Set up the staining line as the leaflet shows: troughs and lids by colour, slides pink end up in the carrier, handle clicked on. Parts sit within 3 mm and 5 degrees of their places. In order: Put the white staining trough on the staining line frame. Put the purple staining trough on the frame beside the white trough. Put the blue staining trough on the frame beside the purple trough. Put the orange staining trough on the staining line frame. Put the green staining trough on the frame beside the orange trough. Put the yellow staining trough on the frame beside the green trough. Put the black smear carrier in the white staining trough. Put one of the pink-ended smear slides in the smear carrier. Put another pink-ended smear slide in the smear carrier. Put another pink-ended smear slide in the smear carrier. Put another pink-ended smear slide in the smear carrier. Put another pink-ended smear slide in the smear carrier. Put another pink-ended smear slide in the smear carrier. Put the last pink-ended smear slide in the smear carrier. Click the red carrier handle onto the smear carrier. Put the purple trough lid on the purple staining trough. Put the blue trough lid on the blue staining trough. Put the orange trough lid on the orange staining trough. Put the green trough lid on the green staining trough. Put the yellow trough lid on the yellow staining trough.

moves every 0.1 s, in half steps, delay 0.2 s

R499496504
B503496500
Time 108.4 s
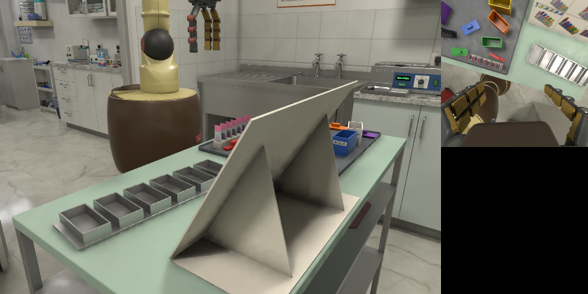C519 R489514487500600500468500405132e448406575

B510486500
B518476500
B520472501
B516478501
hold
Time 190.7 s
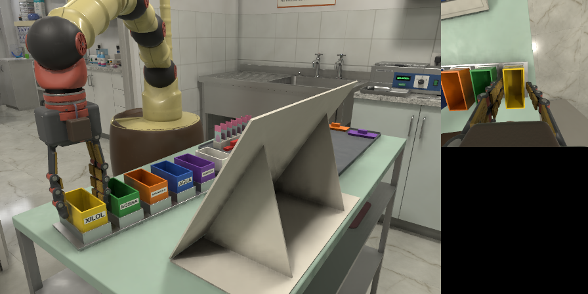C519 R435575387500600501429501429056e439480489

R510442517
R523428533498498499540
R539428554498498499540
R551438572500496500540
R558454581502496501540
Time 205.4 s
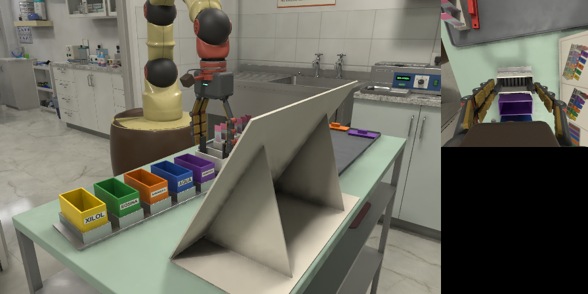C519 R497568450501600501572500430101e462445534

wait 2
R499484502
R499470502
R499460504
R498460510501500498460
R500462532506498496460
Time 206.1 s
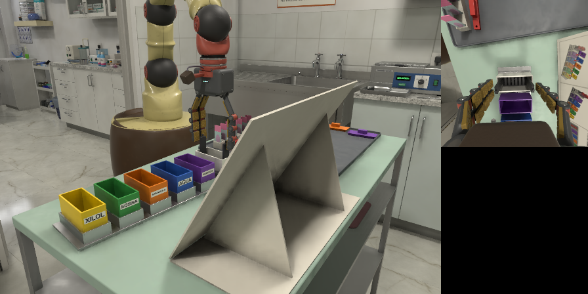C519 R497564450501600501572500430100e461444536

R501468556513498490460
R504476583519496484500
R502482598525494480500
R504488605529494477460
R504492605529494477460
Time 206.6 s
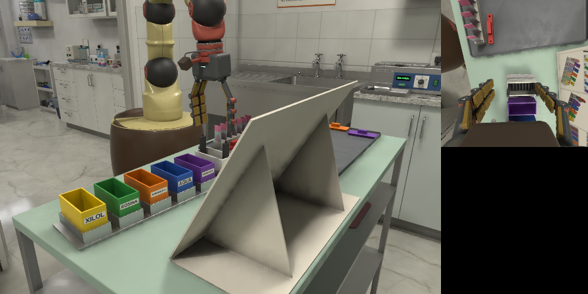C519 R497557464510599511573500432091e457439545

R504498605527494476460
R504502605527494476500
R503506596526494478500
R503510585523494481500
R500518565517496485500
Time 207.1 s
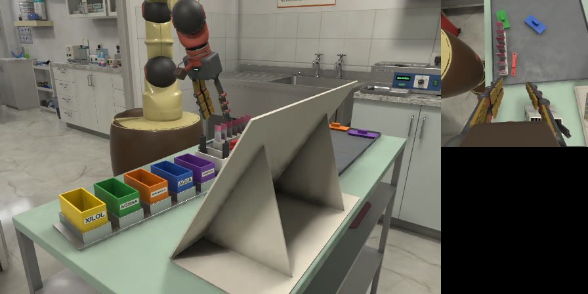C519 R498556491529590534577500436047e452437551

R499522545510498491500
R499518525
R500514511503500499500
hold
hold
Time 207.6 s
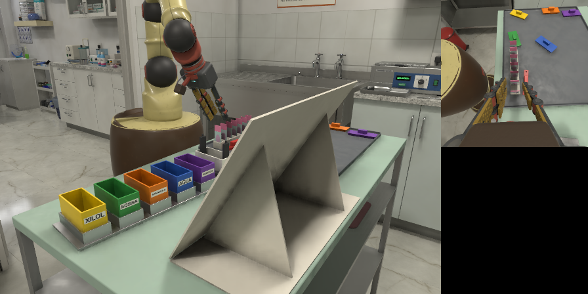C519 R499562503535583544578499438039e452439551

R499498504
hold
hold
hold
R500506500
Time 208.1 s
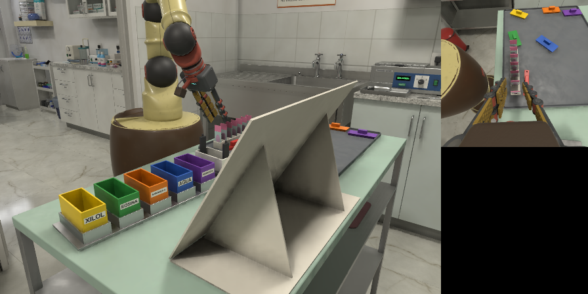C519 R499563504536582544578499438039e452439550

R502514501
R501524503
R499526502
R499520502
R499510502
R499504504
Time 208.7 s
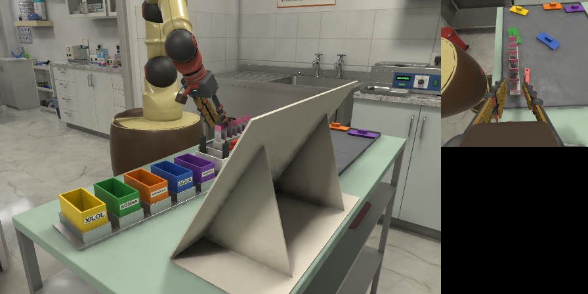C519 R499568503535582544578500438039e453441546

hold
hold
R499496502500498500480
hold
hold
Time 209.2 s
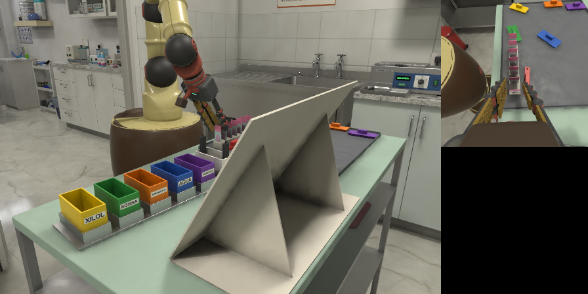C519 R499570503535582544578499438039e453441546

hold
hold
hold
hold
hold
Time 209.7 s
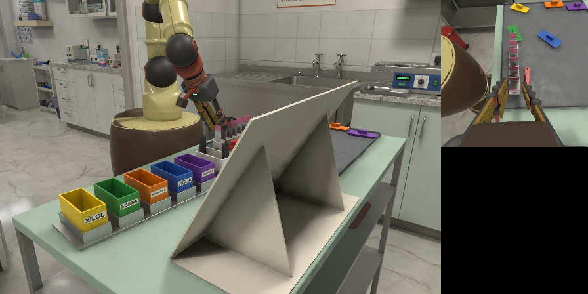C519 R499570503535582545579500439027e453441546

hold
R499498502500500500492
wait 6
R499484504
R497466501498502499500
R499444497497506501500
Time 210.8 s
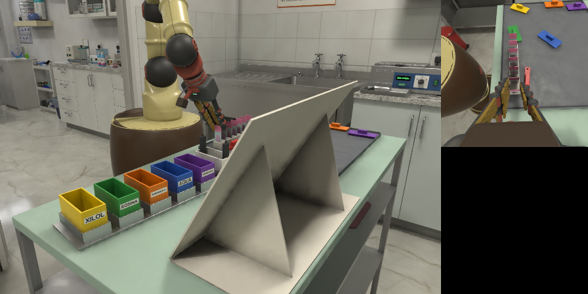C519 R499569503535582545579500439025e453441546

R498432493499512504500
R499436487497522507500
R498448478498530510500
R500458472498534510500
R500462468496536509500
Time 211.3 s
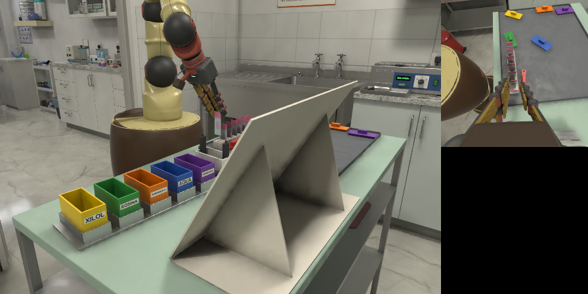C519 R499555501537585538570502429025e450436557

R499466465496536509500
R500468463497536507500
R500470461498536506500
R499474459498536506500
R498476456499536504500
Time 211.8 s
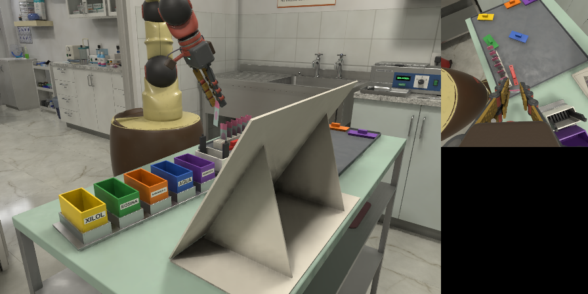C519 R499546491540588524543505410025e448434562

R498478456499536504500
R500480457497538501500
R500480457497538501500
R500482457498538499500
R499486454499536497500
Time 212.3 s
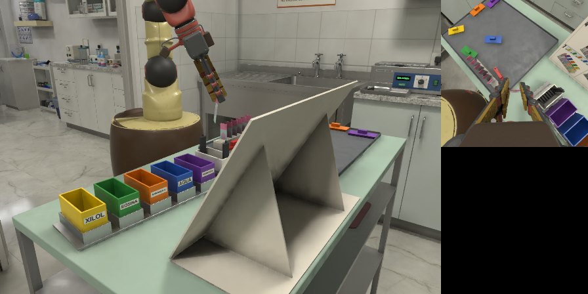C519 R500541478543590509510505401025e447433564

R499488454499536497500
R500486452497538497500
R499488454498538495500
R499490454498536493500
R499492454499536491500
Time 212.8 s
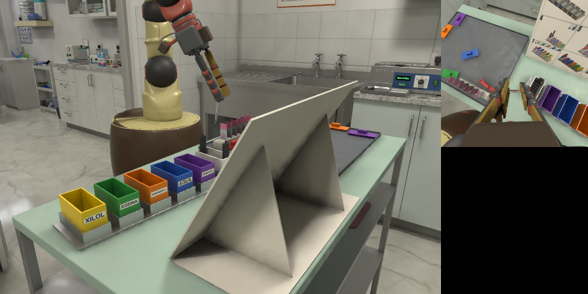C519 R500538465546589493475505403025e447433563

R500494452499536491500
R499496454500536489500
R499498454500534489500
R499502459500532489500
R500508463499528491500
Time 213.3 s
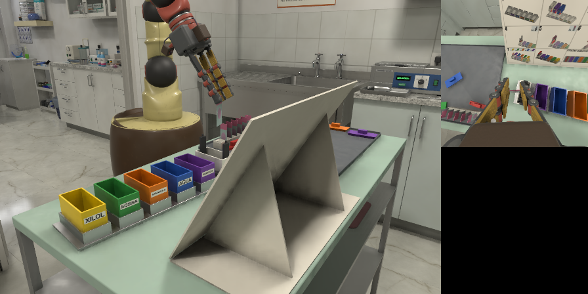C519 R500537452548585478445510417025e447434559

R498520471498520493500
R498532478498514493500
R498542488
R498546499
R499536504
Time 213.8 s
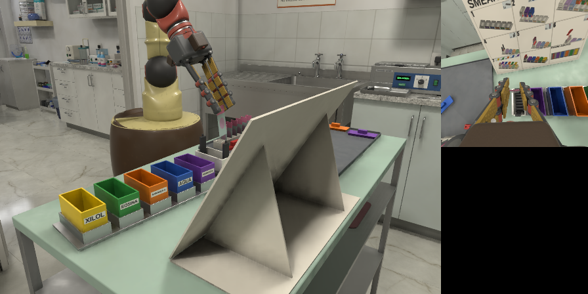C519 R500543443549581469431515429025e448436553

R498522506
hold
R499500504
hold
hold
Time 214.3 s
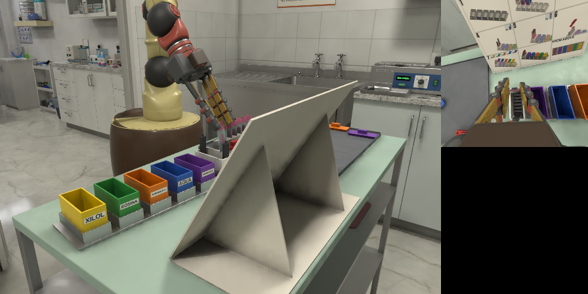C519 R500551443549581468431514429025e449438551

R500504500503500503500
R502514501504500506500
R502524501
R499530502
R499526504
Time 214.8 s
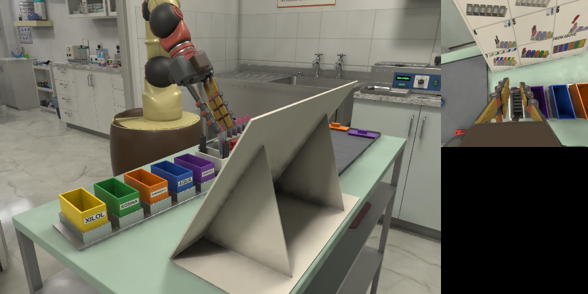C519 R501554442547583470431514429025e450438548

R499518504
R499510504
R499506504
R497502501
R497500501
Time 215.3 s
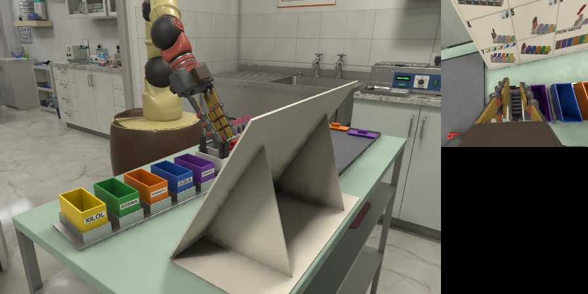C519 R500560442547583470431514429025e450440546

R497498501499500502500
R499498504497500503500
R503498508490500509500
R509500514483500515500
R509506514486500514500
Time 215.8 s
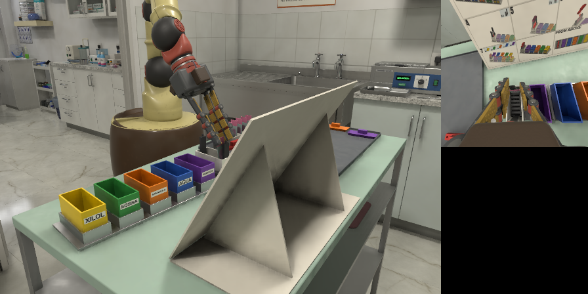C519 R501561442545583468430510429025e451440547

R504512510493500508500
R500516504
R499516502
R499508502
R499504504
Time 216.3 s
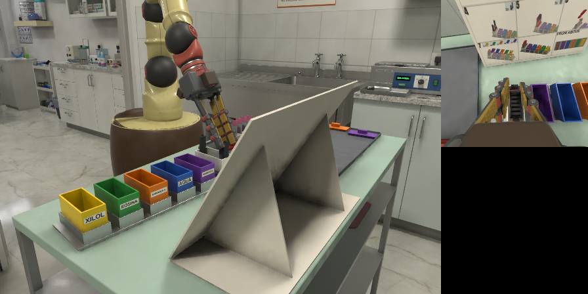C519 R502565444539584462430500429025e452440548

hold
hold
hold
R499496502500500500514
R499498502500500500511
hold
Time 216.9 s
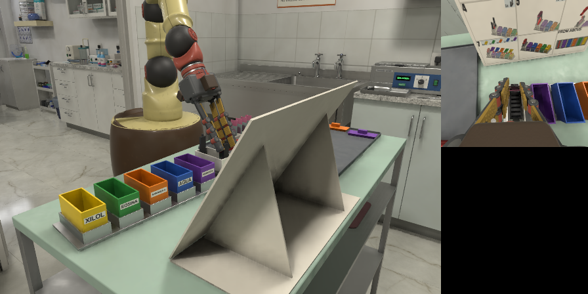C519 R502566444539584462430500429025e453441548

R499496504
hold
hold
hold
hold
R499484502
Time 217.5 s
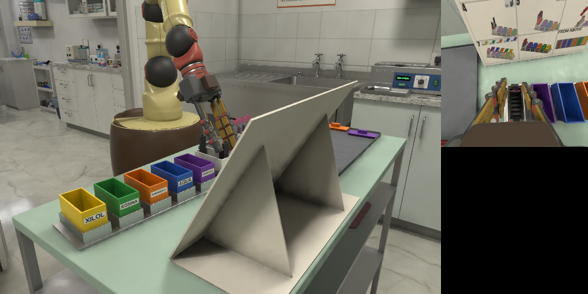C519 R502566444539584462430500429036e453441548

R500470504
R504460523500504500500
R509458542502510501505
R513466559506520502500
R516476567509526504500
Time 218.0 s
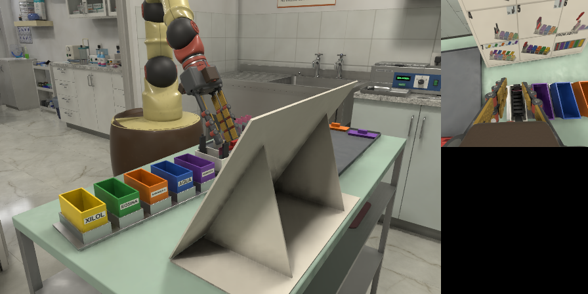C519 R503559449537584461427500431036e452437555

R518486568509528504500
R517490565509530504505
R517494565507530503500
R517494567507530503497
R516496569506530502500
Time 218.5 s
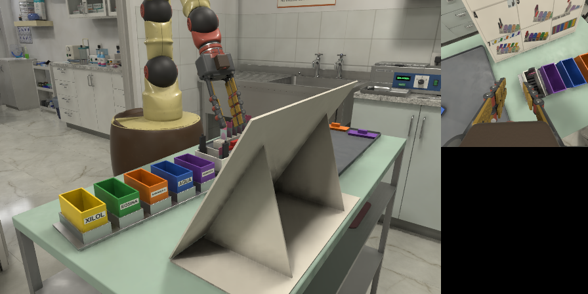C519 R508555466524588459412502453041e451430567

R518496569506532502500
R519498576506536502500
R518498578503538503500
R518498580501540503500
R520498581501540503500
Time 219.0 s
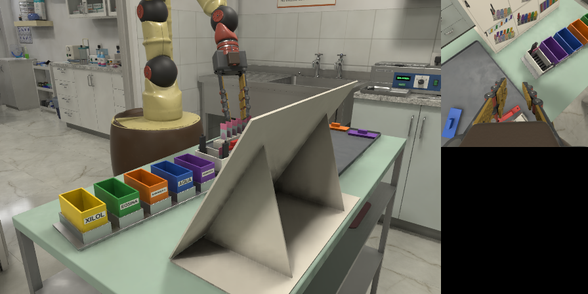C519 R513555485508590457402500482038e449430575

R520498581501538503500
R520498579499538502500
R518498578497538501500
R518498580497538501500
R520500581495540502500
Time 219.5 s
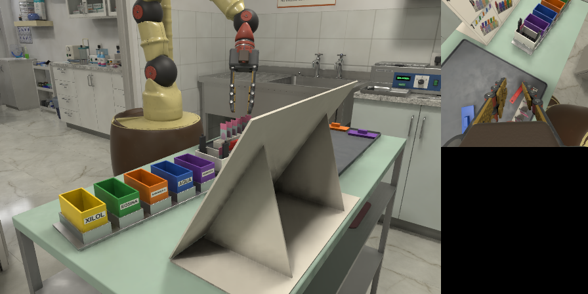C519 R519555507490589455402498518038e451431578

R520502581495540502500
R520504579493538502500
R518506578493536502500
R517510576493534502500
R515516566495526502500
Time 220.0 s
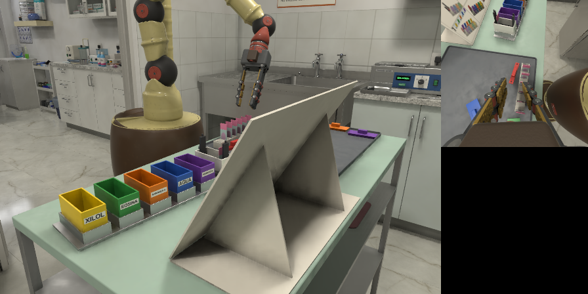C519 R525556528473585454414500551038e462433578

R510524556497518501500
R506524535
R500520515502504501500
R497512503
hold
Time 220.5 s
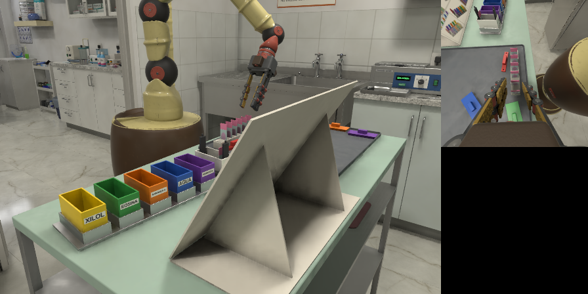C519 R528561541466583455422501562038e472436580

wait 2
R498498499
hold
R497500497
Re516486498
R497498497
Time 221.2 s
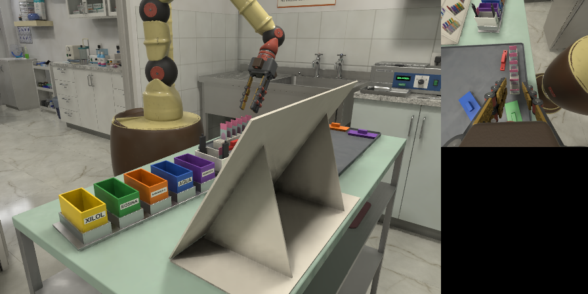C519 R528562541466583456422501562038e472436579

Re513488499
hold
R498500499
R496508499500498500500
R496518499
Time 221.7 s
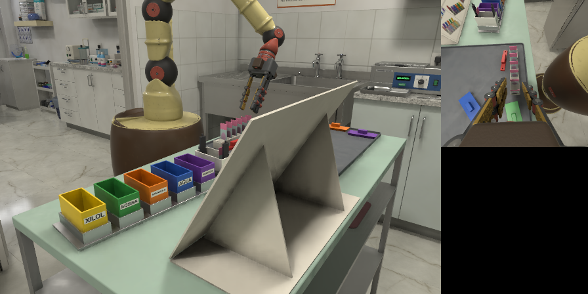C519 R528562540466583456422501562038e473435579

R496526499e527504498
R496526499
R498518499
R496510499
R498502499
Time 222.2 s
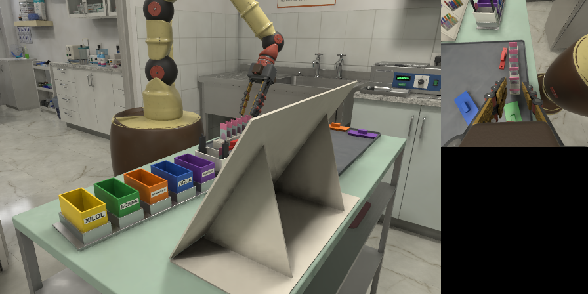C519 R528568540466583455421501562038e478437579

hold
R498498499501500498480
hold
hold
hold
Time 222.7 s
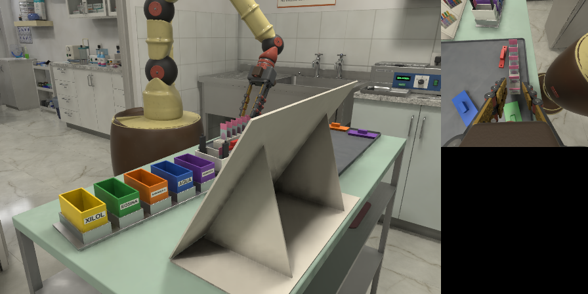C519 R528570540466583456421501562038e478437579

hold
hold
hold
hold
hold
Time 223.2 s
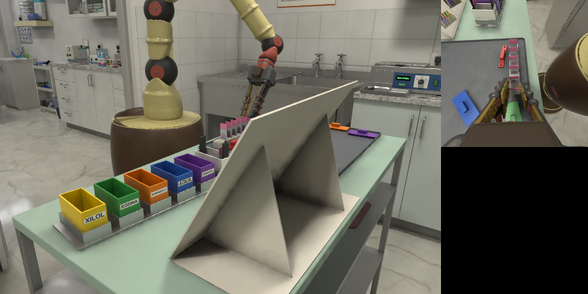C519 R528570540466583456421501562026e478437579

R498496499500500500492
hold
hold
R496498499
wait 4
R498482499
R498464499
R498440499
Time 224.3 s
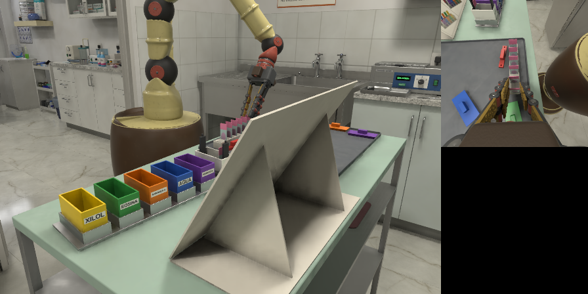C519 R528569540466583456421501562025e477436579

R497424497
R496424490500498500500
R493434480502494501500
R487448458504486500500
R479456438508476497500
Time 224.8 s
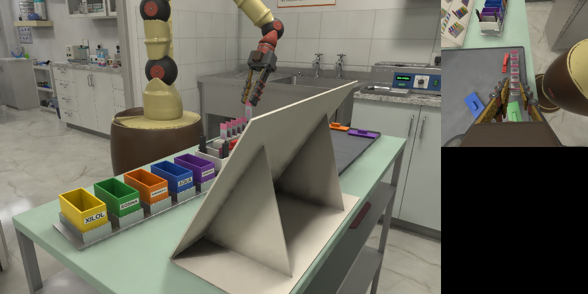C519 R527553539468584456420501560025e465432580

R473468427510470496500
R472476424511466494500
R475486423509464493500
R475492423507464494500
R475496423507464494500
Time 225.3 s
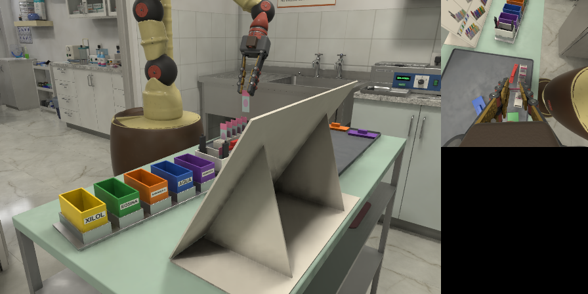C519 R522544522482589457408500539025e448429581

R475496423505464493500
R475498423503462493500
R475498423501462492500
R475498423498464493500
R475498423498464493500
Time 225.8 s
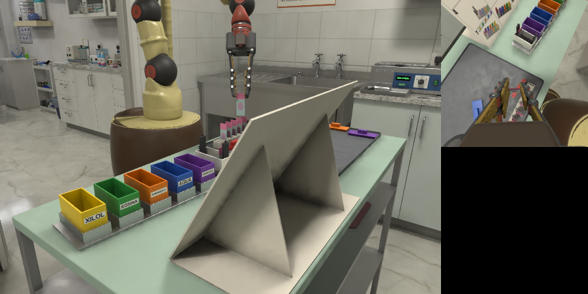C519 R516543501502592460400505506025e442428583

R475500423498464493500
R473498422495464491500
R472498424492464493500
R474496425492466493500
R474498425492468493500
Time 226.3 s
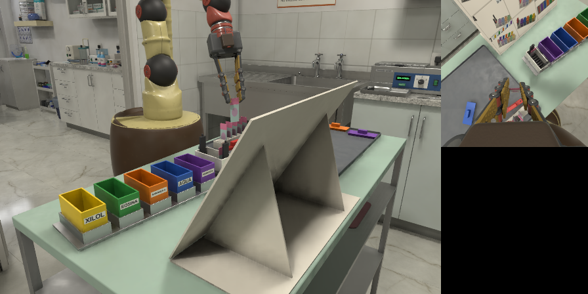C519 R509543480522590463405512472025e444428580

R473500427490468492500
R473500427488466491500
R475502428488466493500
R475506428488470493500
R477512433488474493500
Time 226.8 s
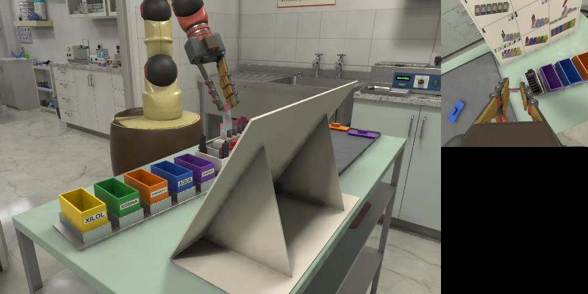C519 R503544459540585466419516443025e447431566

R482516448490482494500
R487520467
R493520486496498499500
R496518499
R499512504
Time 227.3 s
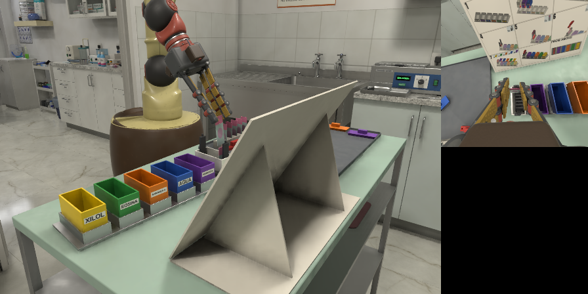C519 R498549444550580468431515429025e448435552

hold
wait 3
R499496504
R500494506
hold
hold
